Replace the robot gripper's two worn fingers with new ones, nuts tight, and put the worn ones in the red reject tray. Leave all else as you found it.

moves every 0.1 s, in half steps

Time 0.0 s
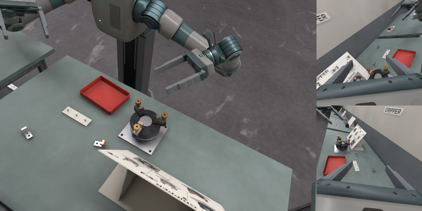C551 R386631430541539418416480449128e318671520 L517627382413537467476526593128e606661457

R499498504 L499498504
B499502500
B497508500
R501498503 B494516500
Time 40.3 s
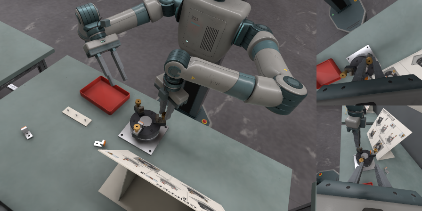C551 R479648395548567444424500435044e433660492 L526668374500600500570500428024e610605358

L502496501498352499500
L502496501498352499500e499482504
L502496501498352499500
L502494501498352499500
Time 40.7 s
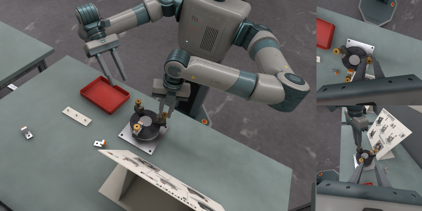C551 R479648395548567444424500435044e433660492 L526668374500600500600500504024e610602358

L502492501498352499500e498476506
L502490501500360500500e498474506
L502490501500398500500
L502492501500442500500
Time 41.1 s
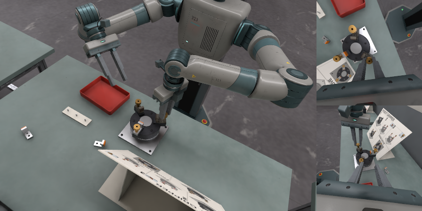C551 R479647395548567444424500435044e433660492 L526667374500600500569500572024e610598359

hold
L504500501
hold
hold
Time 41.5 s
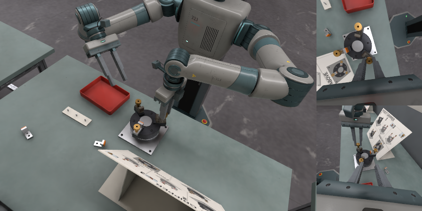C551 R479648395548567444424500435044e433660492 L526667374500600500562500579024e610598359

L504492501
L502484501
L502476501
L501466503
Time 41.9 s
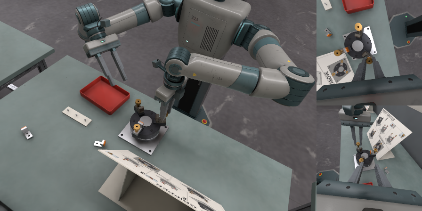C551 R479648395548567444424500435044e433660492 L526665374500600500562500579024e610597359

L506452502499502504500
R506498500500502500500 L510438502496504509500
R524500494502510501500 L522440500494508521500
R547504483504522501500e514508469 L533450497491512535500
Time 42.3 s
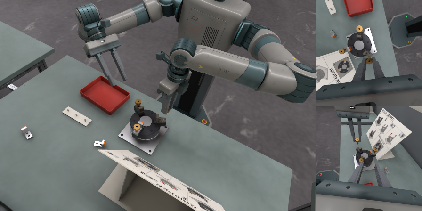C551 R480648395547568443423500436044e433660492 L527657374496600499563504577024e614593360

R574508468505534504500 L542466496488516544500
R595512457505546504500 L547476494486518548500
R610514452505552504500 L546482496484520549500
R614516451501556503478 L546484496484520549500
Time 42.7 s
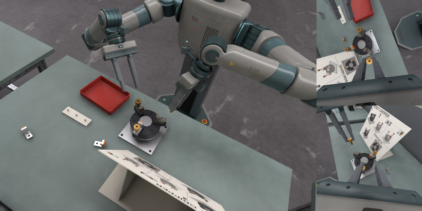C551 R493650388532571437411500455044e438661482 L534652373470595493566527570024e636597358

R617514450498558499500 L546484498482518549500e650550511
R614516451494558498500e582498379 L546482498480518548500
R606526456493552497500e575496396 L546480498481516546500
R588540465492544499500e559494422 L543482499479514544500
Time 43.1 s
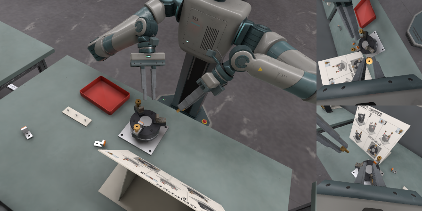C551 R512654380511570429401500485022e450660462 L541650372444582487562551559024e660605360

R559550479492530499500e532496461 L534484500484512537500
R534550489e512506490 L525488503486508527500
R511536498 L514492503492506516500
hold
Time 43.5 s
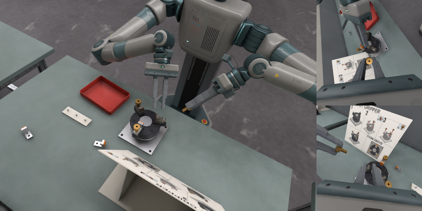C551 R519661376501567426400500498022e454660458 L546648372430570484555566551024e675612365

hold
hold
hold
hold
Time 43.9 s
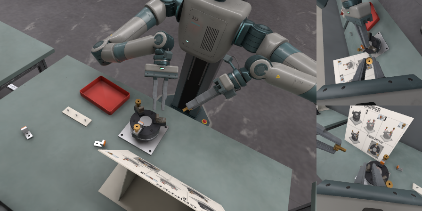C551 R519662376501567426400500498022e454661458 L547648371429569485554567550024e677612366

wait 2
R498498506 L496496505
R496498505
L496496505
hold
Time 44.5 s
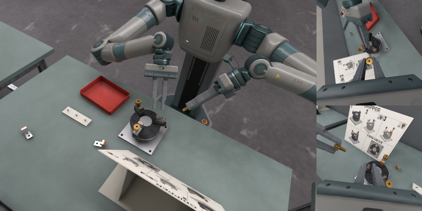C551 R519662377501567426400500498022e453661458 L546648372429569485554567550024e676612365

L499498504
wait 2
R501512496
R502528490
R502540484
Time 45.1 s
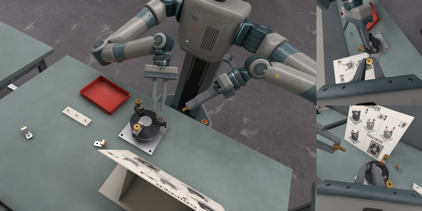C551 R519664376501567426400500498022e454662459 L546648372429569485554567550024e676612365

R500544483
R499538485
R500530489
R500518496
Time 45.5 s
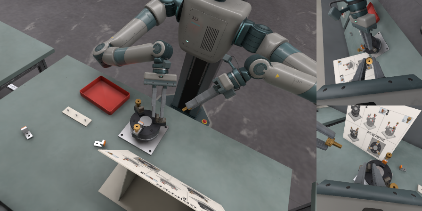C551 R519671373501567426400500498022e455666460 L546648372429569485554567551024e676612365

hold
hold
R499498502500500500478
hold
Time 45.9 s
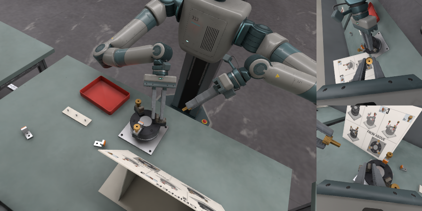C551 R519672372501567426400500498020e455667461 L546648372429569485554567550024e676612365

hold
hold
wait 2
R499488502
R499478504
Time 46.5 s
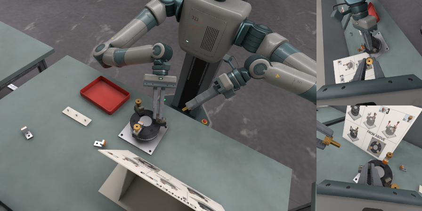C551 R519671372501567426400500498011e455667460 L546648372429569485554567550024e676612365

R499466504
R499454504
R499442504
R493432508500502500500
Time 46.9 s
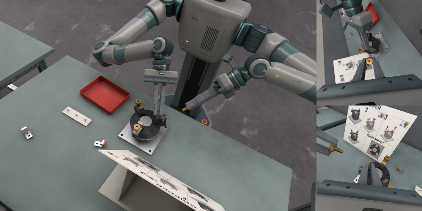C551 R519664372501567426400500498011e455663458 L546648372429569485554567550024e676612365

R471428521500504500500
R442432540500506500500
R414450558500508500500
R394472571500510500500
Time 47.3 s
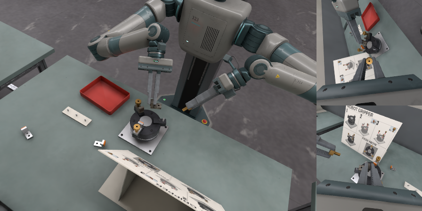C551 R510654378499567426400500502011e450656460 L546648372429569485554567550024e676612365

R386490577501512498500
R383502578500512500500
R386516577500512500500
R388532576500512500500
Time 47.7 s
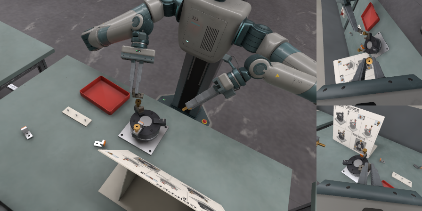C551 R491655391494567426400501508011e438657478 L546648372429569485554567550024e676612365

R394554571500512500500
R405572567500510500500
R411586561500510500500e472536650
R416592558500508500500
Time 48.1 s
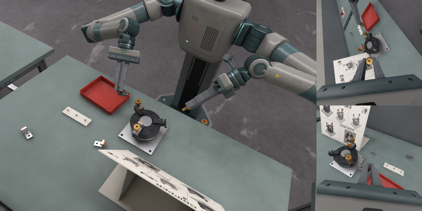C551 R475667401490567427401501514011e431662501 L546648372429569485554567550024e676612365

R419592555500508500500
R427586552499508502500
R440570541499506502500
R456554533
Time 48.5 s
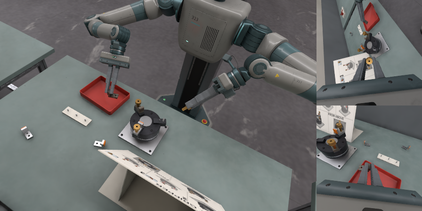C551 R464681409487567427402501518011e430666523 L546648372429569485554567550024e676612365

R473532520500504500500
R488514510500502500500
hold
hold
hold
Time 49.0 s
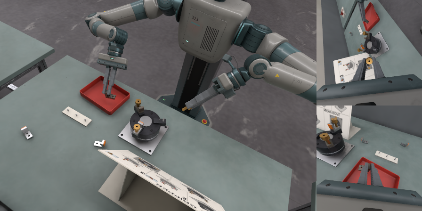C551 R461684411486567427402501519011e430666529 L546648372429569485554567550024e676612365

R501498503
hold
R504498501
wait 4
R502520501
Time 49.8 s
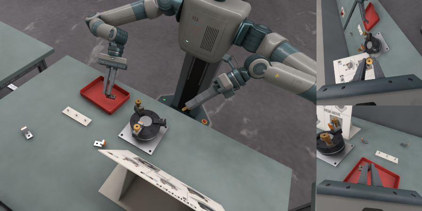C551 R461684410486567427402501519011e430666529 L546648372429569485554567550024e676612365

R500540500
R500556500
R499556502
R501546503
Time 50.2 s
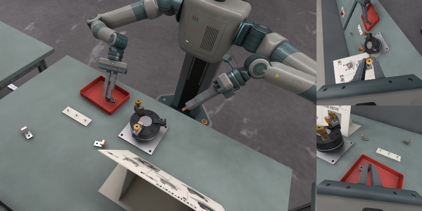C551 R461691410487567427402501519011e432670531 L546648372429569485554567550024e676612365

R501532503499500502500e505508510
R501518503e500502504
Re499498502
hold
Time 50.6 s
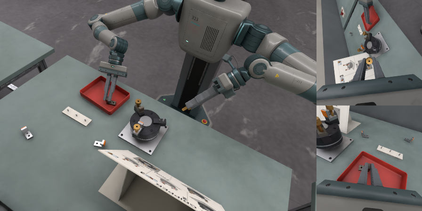C551 R461696410486567427402500519011e433671533 L546648372429569485554567550024e676612365

hold
hold
R502500501500500500511
hold
hold
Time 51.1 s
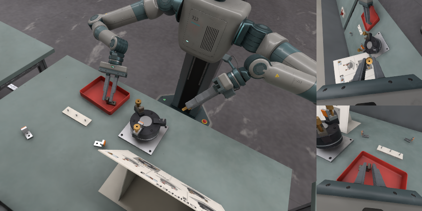C551 R461696410486567427402500519022e433671533 L546648372429569485554567550024e676612365

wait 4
R499498502
hold
hold
hold
R500470500
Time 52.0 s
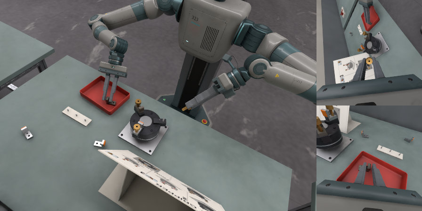C551 R461696410486567427402500519022e433671533 L546648372429569485554567550024e676612365

R500444500
R495424496
R484424492503504499500
R455436472503510499500
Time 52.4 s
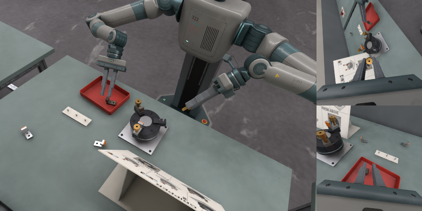C551 R459685409485567427402500520022e431667530 L546648372429569484554567550024e676612365

R423452454503518499500
R397472438502524501500
R383484431502528501511
R378494427501530503500e504498433
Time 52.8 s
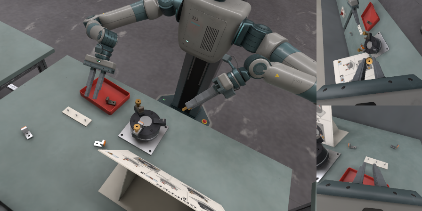C551 R443680399477568431405500532033e430665521 L546648372429569484554567550024e676612365

R376498426499530502516
R374498425499530504500
R374500425497530503510
R374500427496532505500
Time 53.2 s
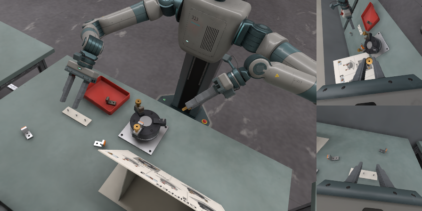C551 R423680386465568436412500547053e431665510 L546648372429569484554567550024e676612365

R374500427494532504511
R375500428494530504500
R375500428493530506500
R381502430493528506500
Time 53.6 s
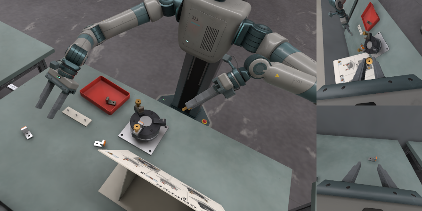C551 R402681374453566441421500562064e433664497 L546648372429569484554567550024e676612365

R392508436493526506500
R414516451493520506500
R438524466494516504500
R464520482
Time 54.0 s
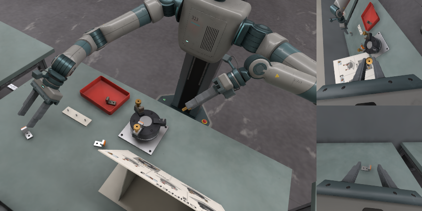C551 R388684366446563445428500570064e437663486 L546648372429569485554567550024e676612365

hold
hold
R499500502499500502500
R501500503
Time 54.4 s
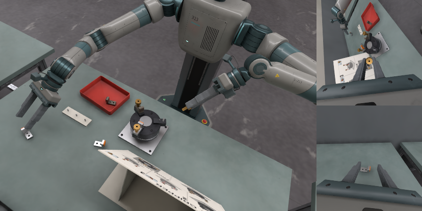C551 R387685365445562445429500571064e438663484 L546648372429569485554567550024e676612365

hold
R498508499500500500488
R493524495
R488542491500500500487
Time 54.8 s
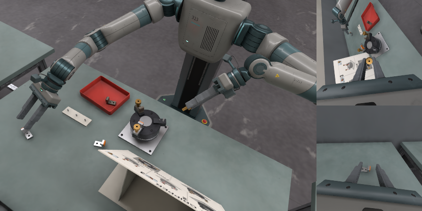C551 R386687365445562445429500571040e438664484 L546648372429569485554567550024e676612365

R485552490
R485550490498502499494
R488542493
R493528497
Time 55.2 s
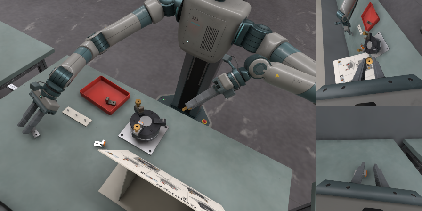C551 R384695363445562445430501571034e440666482 L546648372429569485554567550024e676612365

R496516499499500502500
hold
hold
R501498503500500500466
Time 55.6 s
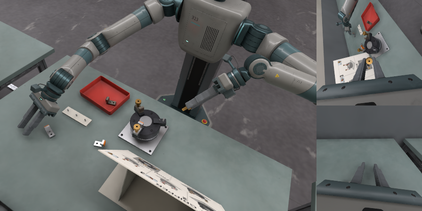C551 R383697363444562445430500571034e441667482 L546648372429569485554567550024e676612365

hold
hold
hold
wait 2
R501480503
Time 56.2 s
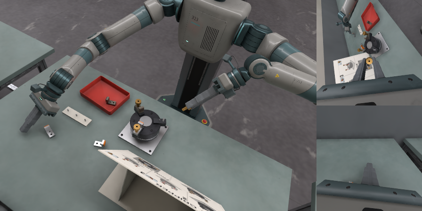C551 R383697363444562445430500571000e441667482 L546648372429569485554567550024e676612365

R501462503500500500540
R507442505501500498540
R519434507503500497540
R548432514510504491530
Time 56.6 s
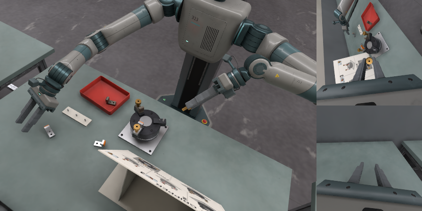C551 R385688363445563445430500571058e439664482 L546648372429569485554567550024e676612365

R577438522515506484500
R603456528521508478500
R610478532522508476500
R596502528520506480500
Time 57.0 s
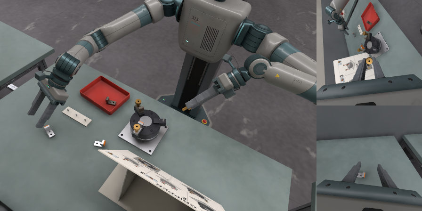C551 R400682367451574454433501574064e439660479 L546648372429569485554567550024e676612365

R573516523516506485500
R541518515
R521512508
hold
